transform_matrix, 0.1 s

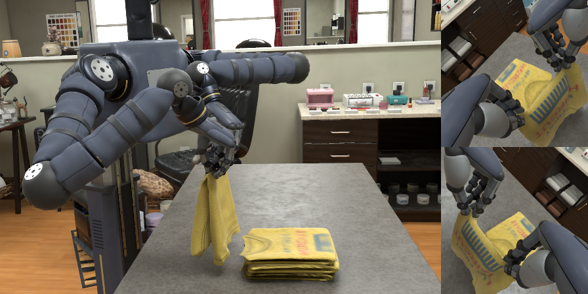R 380 -178 253, -20 6 -98, 66 75 -9, 0, tips 16 39 124, 23 50 126, 6 50 126, -13 47 121, -28 49 109. L 333 -66 253, -9 -19 -98, -100 2 8, 0, tips 16 -40 125, 22 -54 127, 4 -53 127, -12 -47 122, -28 -49 109. Base. Camera 930 -1049 543, -50 83 -23, 86 51 -4
right matrix: -0.725 0.659 -0.203 0.380 0.662 0.747 0.062 -0.178 0.193 -0.090 -0.977 0.253; gripper: 0.000; thumb: 0.016 0.039 0.124; index: 0.023 0.050 0.126; middle: 0.006 0.050 0.126; ring: -0.013 0.047 0.121; little: -0.028 0.049 0.109
left matrix: -0.003 -0.996 -0.087 0.333 -0.982 0.019 -0.189 -0.066 0.190 0.085 -0.978 0.253; gripper: 0.000; thumb: 0.016 -0.040 0.125; index: 0.022 -0.054 0.127; middle: 0.004 -0.053 0.127; ring: -0.012 -0.047 0.122; little: -0.028 -0.049 0.109
base: 0.000 0.000 0.000

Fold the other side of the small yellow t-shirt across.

right matrix: -0.725 0.658 -0.204 0.392 0.662 0.747 0.062 -0.172 0.193 -0.090 -0.977 0.251; thumb: 0.019 0.069 0.109; index: 0.018 0.031 0.117; middle: 0.005 0.041 0.121; ring: -0.013 0.047 0.122
left matrix: -0.002 -0.996 -0.087 0.345 -0.982 0.019 -0.190 -0.061 0.191 0.085 -0.978 0.251; thumb: 0.017 -0.057 0.118; index: 0.020 -0.043 0.123; middle: 0.005 -0.046 0.123
